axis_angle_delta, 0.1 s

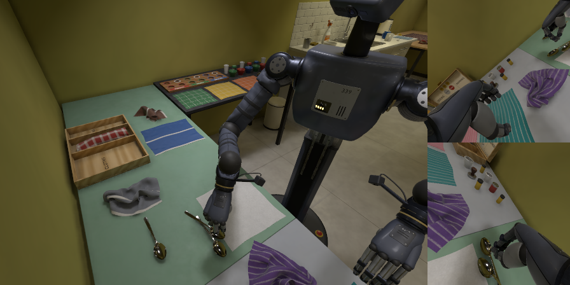R 583 -131 92, 0 0 -100, 95 31 0, 0, tips 14 45 123, 24 49 125, 5 51 124, -10 43 56, -22 42 51. L 489 237 188, 17 -1 -99, -94 29 -16, 60, tips 15 -10 124, 21 -84 126, 4 -84 125, -12 -84 121, -27 -87 109. Base. Camera 900 67 732, -63 -47 -61, -61 79 2

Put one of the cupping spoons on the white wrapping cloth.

right position: 0.3 1.6 0.0; rotation: 0.28 -0.15 0.95 1.5; gripper: 0.0; thumb: 0.3 0.9 -0.4; index: -0.2 -0.6 -0.2; middle: 0.0 -0.4 -0.2; ring: 0.0 0.0 0.0; little: 0.1 -0.1 0.1
left position: -0.1 0.1 0.0; gripper: 6.0; thumb: 0.0 0.0 0.0; index: 0.0 0.0 0.0; middle: 0.0 0.0 0.0; ring: 0.0 0.0 0.0; little: 0.0 0.0 0.0
base: 0.0 0.0 -1.2
